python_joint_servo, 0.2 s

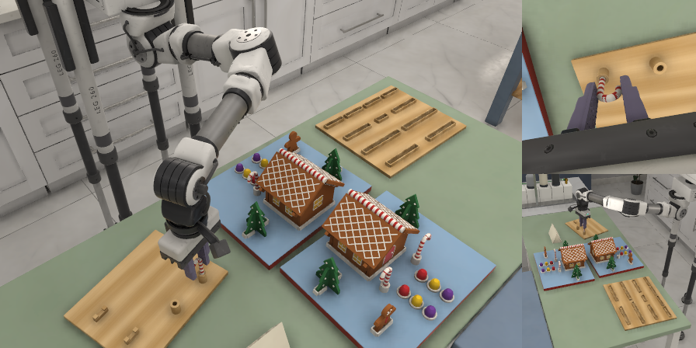R joints -14 105 99 81 74 85 -81, 772 -252 72, 0 3 -100, 29 -96 -3, 29. Torso joints 555. Base. Camera 1234 -487 781, -56 47 -68, 65 76 0
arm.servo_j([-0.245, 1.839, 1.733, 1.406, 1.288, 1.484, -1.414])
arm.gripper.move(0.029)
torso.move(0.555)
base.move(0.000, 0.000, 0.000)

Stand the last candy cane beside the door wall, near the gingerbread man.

arm.servo_j([-0.238, 1.851, 1.725, 1.390, 1.273, 1.507, -1.407])
arm.gripper.move(0.000)
